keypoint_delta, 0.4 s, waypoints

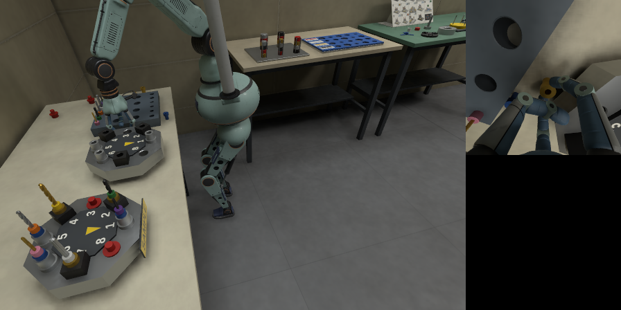R -476 540 852, 0 100 -1, 34 -1 -94, 32, tips 0 29 102, 19 9 147, -19 10 147. Base. Camera 1437, -3 63 77, 100 5 0

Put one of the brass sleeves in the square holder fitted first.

R500473499504500485494500513t500499500i489500496m510499497 B500500500
